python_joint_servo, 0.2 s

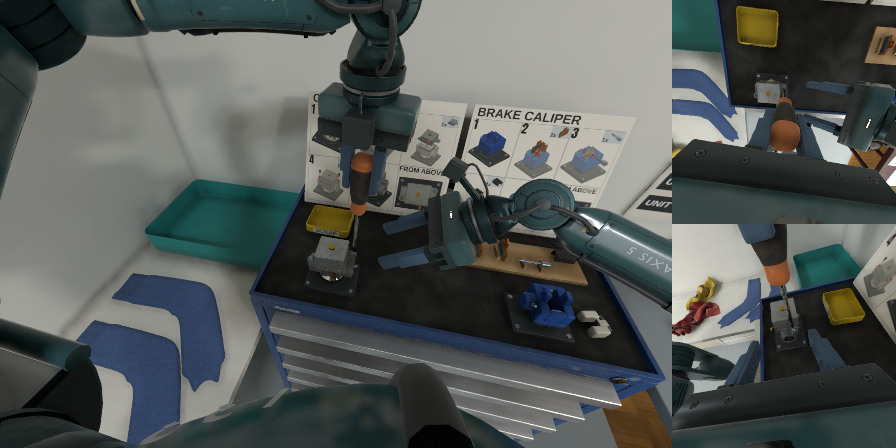R joints 65 40 -72 105 -74 49 -42, 432 13 127, -3 83 -55, 100 4 0, 66. L joints 118 24 -102 96 -67 88 62, 439 69 236, 3 3 -100, -13 -99 -3, 29. Torso joints 502. Base. Head 15 44. Camera 108 21 474, 69 18 -70, 25 -97 0
right.servo_j([1.127, 0.697, -1.252, 1.840, -1.294, 0.861, -0.738])
right.gripper.move(0.066)
left.servo_j([2.061, 0.418, -1.788, 1.682, -1.165, 1.536, 1.075])
left.gripper.move(0.029)
torso.move(0.502)
base.move(0.000, 0.000, 0.000)
head.move(0.254, 0.770)

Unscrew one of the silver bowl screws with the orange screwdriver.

left.servo_j([2.010, 0.441, -1.718, 1.700, -1.215, 1.573, 0.582])
left.gripper.move(0.000)
